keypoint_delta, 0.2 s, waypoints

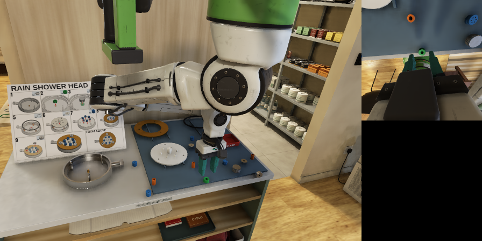R 136 551 673, 0 100 0, 90 0 43, 38. Base. Camera 1463, 3 47 88, 100 -7 0

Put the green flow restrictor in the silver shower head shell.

R502530496500500499500501499 B499500500
